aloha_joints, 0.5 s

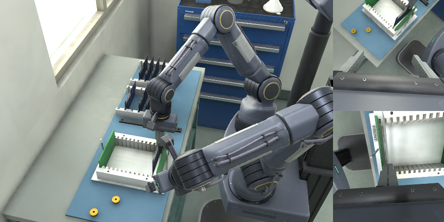R joints -32 44 16 90 -25 61 -29, 397 98 132, 0 8 -100, 100 -1 0, 0. L joints 24 -15 -11 106 13 76 -93, 310 352 272, 33 -42 -85, -79 -61 0, 110. Torso joints 532. Base. Camera 197 908 1058, 16 -72 -68, -98 -22 0
[0.422, -0.261, -0.198, 1.858, 0.234, 1.332, -1.619, 1.00, -0.563, 0.760, 0.278, 1.573, -0.441, 1.068, -0.514, 0.00, 0.532, 0.000, 0.000, 0.000]

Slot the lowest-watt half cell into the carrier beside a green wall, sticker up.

[0.422, -0.261, -0.197, 1.858, 0.234, 1.332, -1.619, 1.00, -0.604, 0.846, 0.239, 1.553, -0.484, 1.063, -0.475, 0.00, 0.532, 0.000, 0.000, 0.000]
